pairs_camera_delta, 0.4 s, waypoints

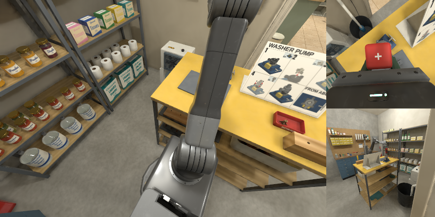R 379 -394 737, 36 37 85, 47 72 -51, 42. Base. Head 29 54. Camera 1518, 0 -58 -81

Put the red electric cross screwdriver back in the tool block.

position x=-2 y=-18 z=-28 rotation rx=+0.3 ry=+0.5 rz=+0.8 grip=-13 | base forward=+0 left=+0 turn_left=+0.0 | head pan=-0.1 tilt=-0.1
